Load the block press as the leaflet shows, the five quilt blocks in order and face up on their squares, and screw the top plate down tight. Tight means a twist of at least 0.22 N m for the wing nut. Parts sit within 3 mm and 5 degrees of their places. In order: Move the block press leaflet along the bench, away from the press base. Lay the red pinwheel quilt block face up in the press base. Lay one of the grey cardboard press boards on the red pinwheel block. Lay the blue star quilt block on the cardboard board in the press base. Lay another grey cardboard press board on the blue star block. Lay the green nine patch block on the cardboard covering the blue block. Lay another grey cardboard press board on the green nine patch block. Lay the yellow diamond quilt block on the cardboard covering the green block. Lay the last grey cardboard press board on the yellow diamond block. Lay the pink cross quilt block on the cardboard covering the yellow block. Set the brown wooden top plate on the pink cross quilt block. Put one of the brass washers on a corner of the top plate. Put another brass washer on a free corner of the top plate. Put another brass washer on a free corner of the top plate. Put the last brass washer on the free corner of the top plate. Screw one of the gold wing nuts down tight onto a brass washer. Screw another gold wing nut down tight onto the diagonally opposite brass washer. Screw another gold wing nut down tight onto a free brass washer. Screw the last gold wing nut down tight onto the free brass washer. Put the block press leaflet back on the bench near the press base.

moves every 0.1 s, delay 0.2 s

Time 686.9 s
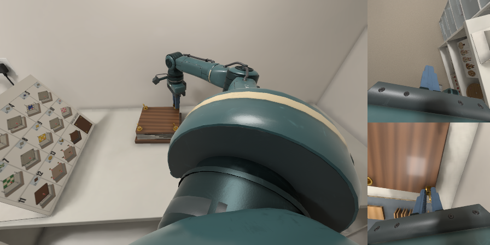C539 R487611412500600501461500592013e537552354 L379581214467593516543500590000e405536130 E436540

hold
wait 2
R499503500500510501500
R499502500500526501500
R499502500500538500500
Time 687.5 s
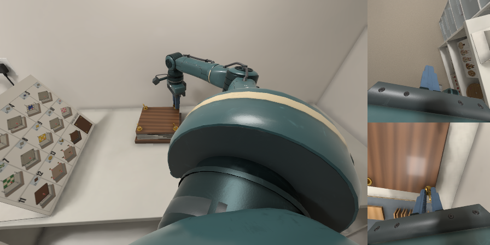C539 R487611412500600501463499593013e536552355 L378582214466593516543500590000e405536130 E436540

R499502500500542500500
R499502500500543500500
R499502500500543500500
R499502500500543500500
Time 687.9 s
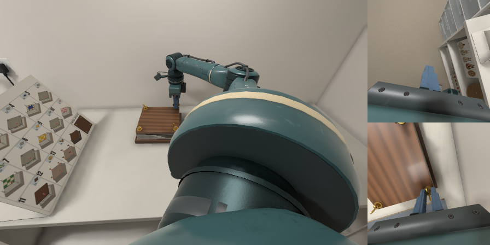C539 R487611412500600501516499599013e537552354 L378582214467593516543500590000e405536130 E436540

R499502500500543500500
R499502500500542500500
R499502500500542500500
R499502500500543500500
